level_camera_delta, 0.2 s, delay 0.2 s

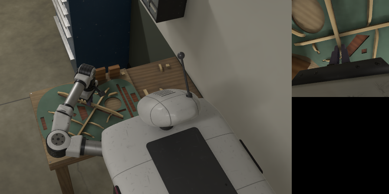R -183 1365 1027, 0 100 0, -37 0 -93, 8. Base. Camera 1404, 6 78 62, 100 -7 0

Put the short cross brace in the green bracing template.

R501506501500501500492 B500500500
